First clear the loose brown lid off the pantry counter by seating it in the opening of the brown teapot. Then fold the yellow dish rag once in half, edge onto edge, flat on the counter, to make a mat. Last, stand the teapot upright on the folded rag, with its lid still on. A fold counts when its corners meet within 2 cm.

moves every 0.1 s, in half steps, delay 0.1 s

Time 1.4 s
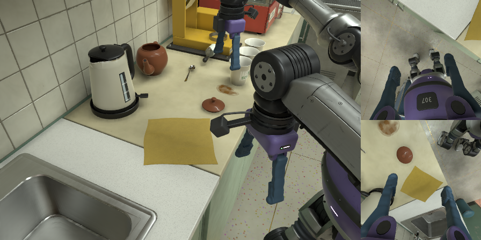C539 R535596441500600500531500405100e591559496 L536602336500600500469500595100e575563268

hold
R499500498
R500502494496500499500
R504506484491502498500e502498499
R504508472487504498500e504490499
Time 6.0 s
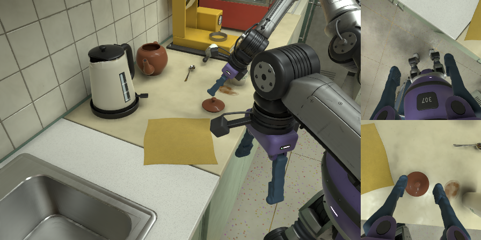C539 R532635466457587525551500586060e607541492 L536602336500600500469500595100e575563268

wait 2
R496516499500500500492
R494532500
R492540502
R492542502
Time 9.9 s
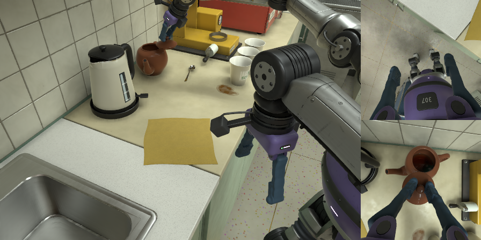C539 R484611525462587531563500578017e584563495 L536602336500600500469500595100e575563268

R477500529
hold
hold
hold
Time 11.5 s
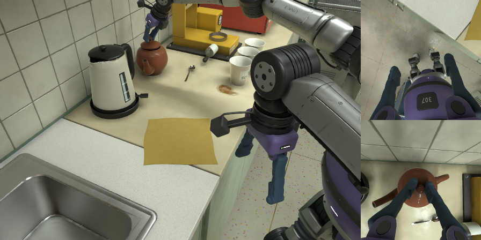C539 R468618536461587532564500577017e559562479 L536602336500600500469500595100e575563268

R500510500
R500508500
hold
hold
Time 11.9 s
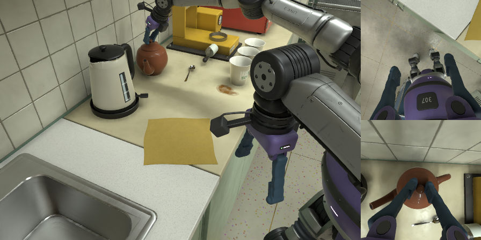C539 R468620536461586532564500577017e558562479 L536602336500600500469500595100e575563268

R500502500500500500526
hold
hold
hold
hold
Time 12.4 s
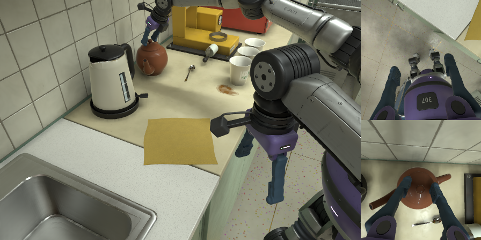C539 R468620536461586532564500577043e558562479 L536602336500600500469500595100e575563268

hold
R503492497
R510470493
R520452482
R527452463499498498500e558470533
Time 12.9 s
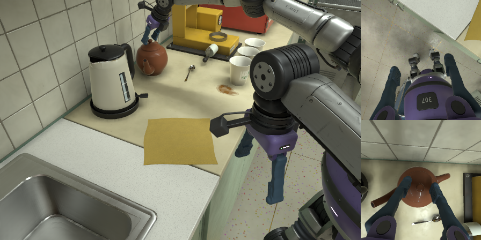C539 R469616535461586532564500577043e563558482 L536602336500600500469500595100e575563268

R531462449499494496500e565488539
R534486432499492496500e564500540
R536512415498488494500
R537524404498486494500
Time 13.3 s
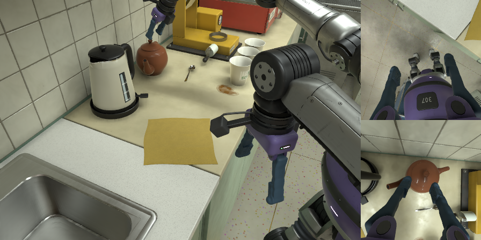C539 R476610522461587530560499580043e577557491 L536602336500600500469500595100e575563268

R538528400498486494500
R538528400498486492500e531504514
R539528403498486492500e522480504
R539528403498486494500e519476501
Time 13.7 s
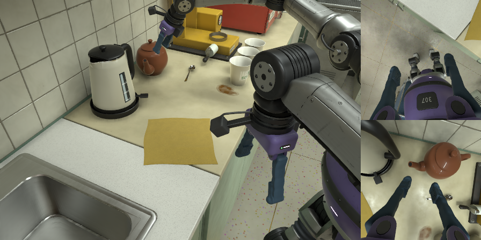C539 R484616500462589525551497586043e585558494 L536602336500600500469500595100e575563268

R539530403496486493500e512480499
R537528404496486493500e506486498
R539528403496486495500
R539526403496486495500
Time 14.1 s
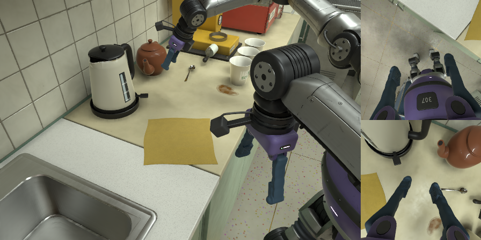C539 R492622479463591520541497591043e587555494 L536602336500600500469500595100e575563268

R537526404498486494500
R537528404498486494500
R537528404497484497500
R535526405497484497500e477544500
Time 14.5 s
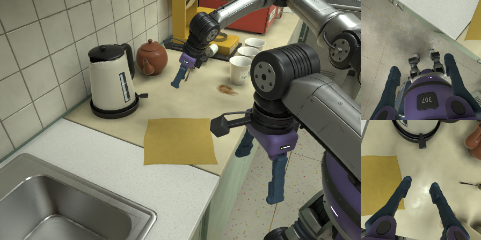C539 R500627457464592515531497595043e584560494 L536602336500600500469500595100e575563268

R534524409497486497500e471516492
R534524409497488497500e459466474
R535524405497486497500
R536526400497484497500
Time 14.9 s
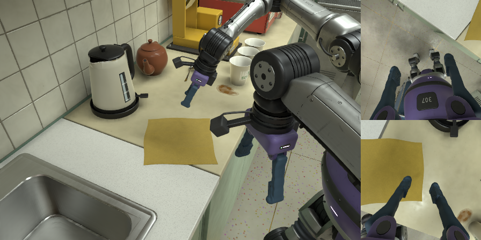C539 R508633437464593510521497598043e575556489 L536602336500600500469500595100e575563268

R534524403498484499500
R534526403498484499500
R536526402497484497500
R537524404495486497500
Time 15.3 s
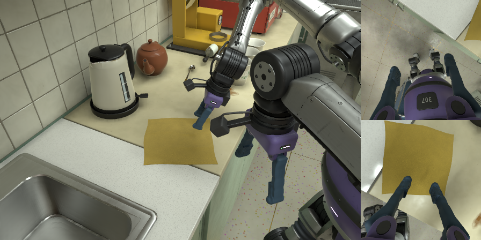C539 R516639415465593506509498600043e560545474 L536602336500600500469500595100e575563268

R535524406495486497500e439488426
R530520423498488499500e450496435
R521514444498490499500
R510508468
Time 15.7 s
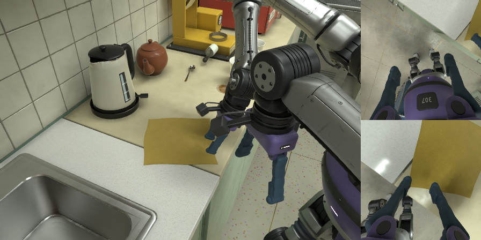C539 R523643397466594501500499600043e549543459 L536602336500600500469500595100e575563268

hold
hold
R500500500
hold
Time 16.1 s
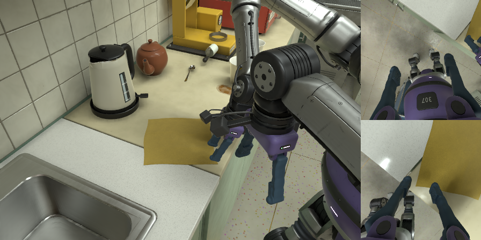C539 R524644394466594499498500600043e548543458 L536602336500600500469500595100e575563268

R500500500500500500488
R498512501
R498528501
R498536501
R498534501
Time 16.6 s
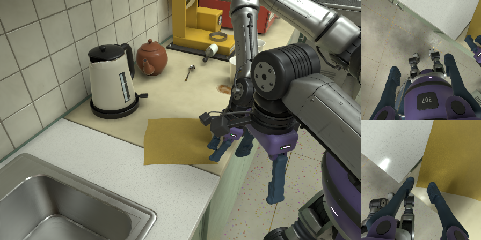C539 R524648394466594500498500600031e546546456 L536602336500600500469500595100e575563268

R498520501
R500508500
hold
hold
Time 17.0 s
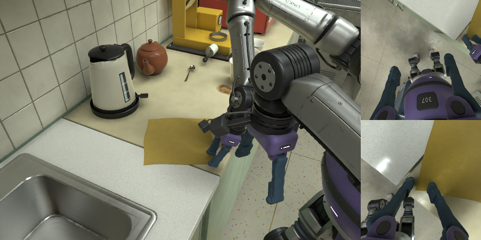C539 R524652394466594500499500600031e545548455 L536602336500600500469500595100e575563268

hold
R500502500
R500504500
R500506500
R500506500
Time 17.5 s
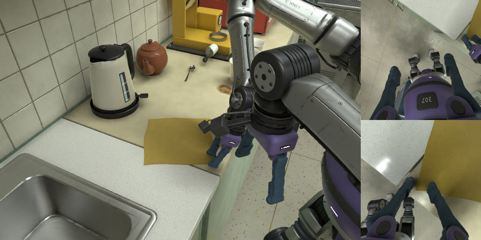C539 R524653394466594499499500600031e544548455 L536602336500600500469500595100e575563268

R500504500
R500502500
hold
hold
R500500500500500500468
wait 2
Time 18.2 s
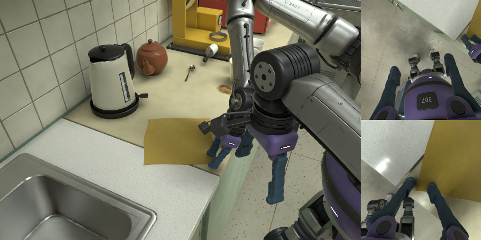C539 R524653394466594500499500600028e544548455 L536602336500600500469500595100e575563268

hold
hold
R500504500
hold
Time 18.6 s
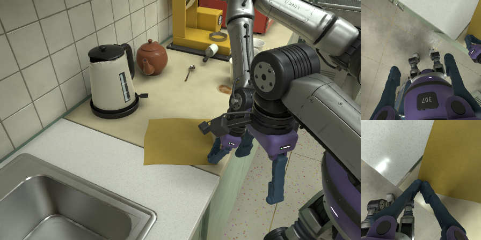C539 R524653394466594500499500600000e544548455 L536602336500600500469500595100e575563268

R500502500
hold
hold
R499494498501498502532
R499488496
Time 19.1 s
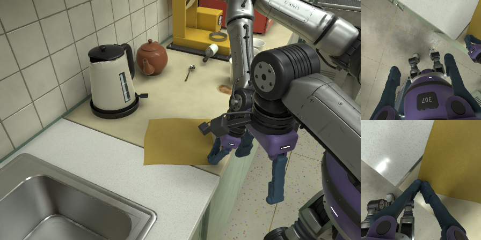C539 R524653394466594499498500600000e544548455 L536602336500600500469500595100e575563268

R499492496
R499500498
R500506500
R500508500
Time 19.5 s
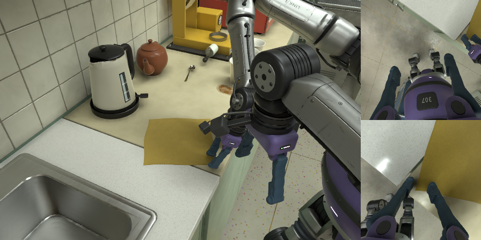C539 R523653394465594499498500600032e544548454 L536602336500600500469500595100e575563268

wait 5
R500504500
hold
R500506500
hold
hold
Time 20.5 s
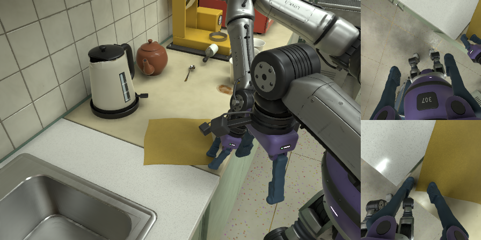C539 R524653394465594500498499600032e543548454 L536602336500600500469500595100e575563268

R500506500498500499468
hold
hold
hold
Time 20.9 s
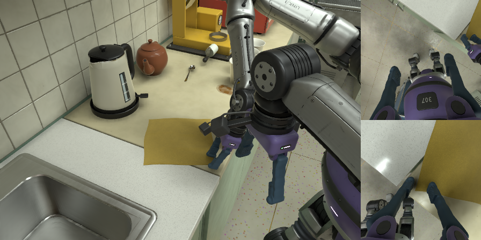C539 R524653394465594499497500600013e543548454 L536602336500600500469500595100e575563268

hold
R500502500
R500504500
R500506500
R500508500
hold
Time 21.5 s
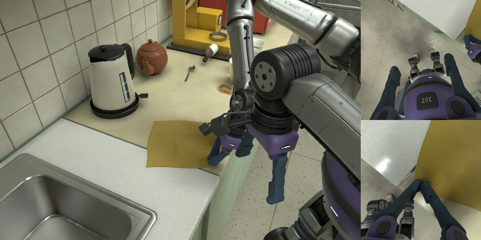C539 R524654394465594499497500600001e543549454 L536602336500600500469500595100e575563268

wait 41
R501506502
hold
hold
hold
hold
hold
hold
hold
hold
hold
hold
hold
hold
hold
hold
hold
hold
hold
hold
hold
hold
hold
hold
hold
hold
hold
hold
hold
hold
hold
hold
hold
hold
hold
hold
R501484512
R503460526
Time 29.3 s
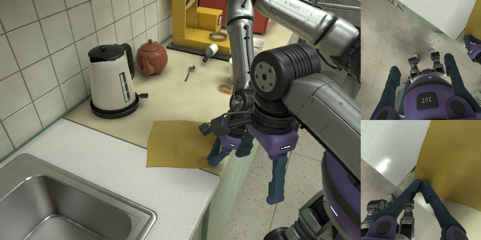C539 R524654394466594499497500600001e545548456 L536602336500600500469500595100e575563268

R503446541
R507444554502502499500
R509454566
R510466576e581516593
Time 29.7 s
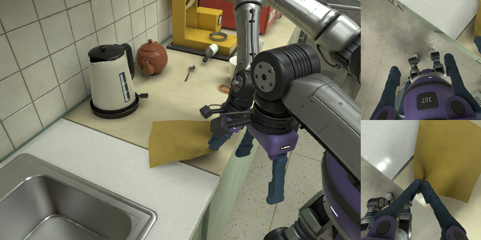C539 R525642404466594499498500600001e558543471 L536602336500600500469500595100e575563268

R511482582e587544598
R512494584e590558588
R511506576e580532562
R510514570e562490528
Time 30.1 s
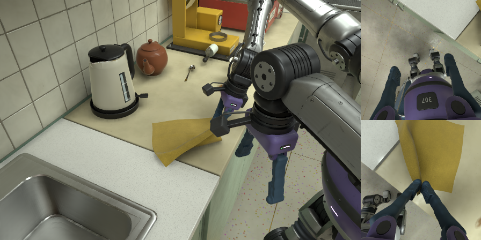C539 R527639421466594498498501600001e577553489 L536602336500600500469500595100e575563268

R509522568e549474513
R508528562e535474505
R506522542
R503510518
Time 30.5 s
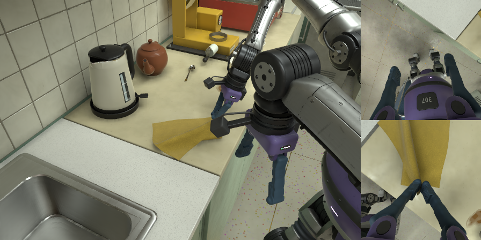C539 R529644435466594499498500600001e585547491 L536602336500600500469500595100e575563268

hold
hold
hold
hold
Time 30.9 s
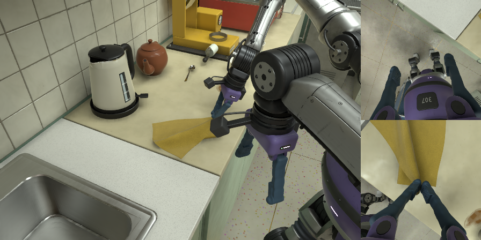C539 R530644436466594500498500600001e585547491 L536602336500600500469500595100e575563268

hold
hold
hold
hold
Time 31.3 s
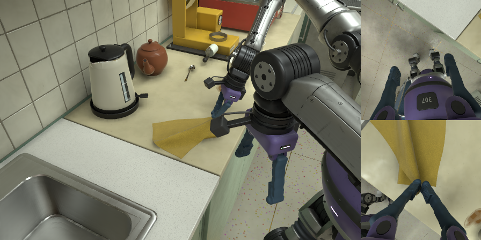C539 R530644436466594500498500600001e585547491 L536602336500600500469500595100e575563268

hold
hold
hold
hold
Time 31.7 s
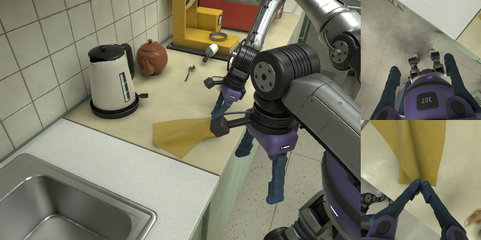C539 R530644436466594500498500600001e585547491 L536602336500600500469500595100e575563268

hold
hold
hold
hold
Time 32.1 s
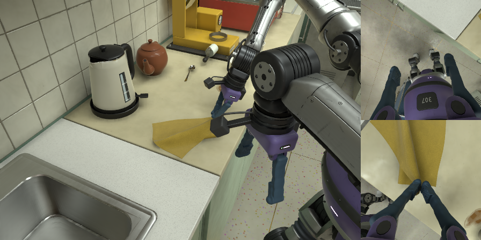C539 R530644436466594500498500600001e585547491 L536602336500600500469500595100e575563268

hold
R497508518
R492516536
R491522542
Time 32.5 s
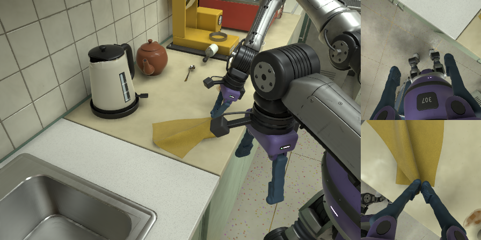C539 R529646440466594500498500600001e586545490 L536602336500600500469500595100e575563268

R491524542
R494526531
R497528518
R498518507
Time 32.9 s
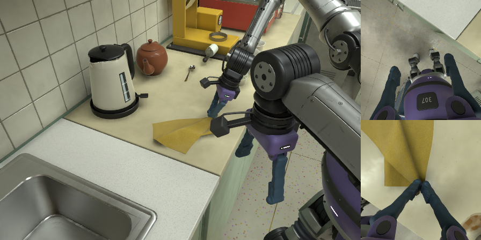C539 R527652446466594500498500600001e586546490 L536602336500600500469500595100e575563268

hold
hold
hold
hold
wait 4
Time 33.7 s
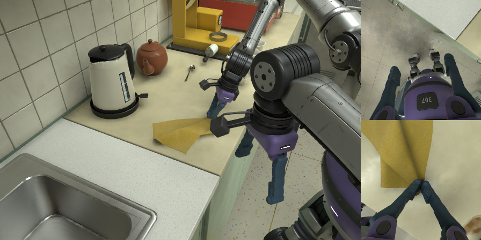C539 R527653447466594500498500600001e586547491 L536602336500600500469500595100e575563268

hold
hold
hold
hold
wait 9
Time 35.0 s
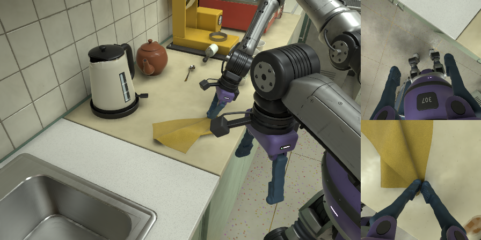C539 R527653447466594500498500600001e586547491 L536602336500600500469500595100e575563268

hold
hold
hold
hold
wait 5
